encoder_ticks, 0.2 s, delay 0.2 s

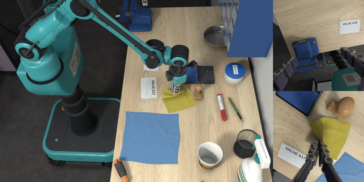R joints 5 51 136 6 93 -26, 621 -208 51, -5 11 -99, 36 -93 -12, 2. L joints 5 11 122 0 90 -5, 475 219 241, 0 0 -100, 0 -100 0, 116. Torso joints 255. Camera 599 -1018 1134, -11 59 -80, 99 8 -9
2110,2633,3598,2117,3108,1747,2,2109,2168,3431,2048,3071,1987,116,255

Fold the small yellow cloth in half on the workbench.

2181,2702,3541,2165,3145,1679,0,2109,2168,3431,2048,3071,1987,116,255
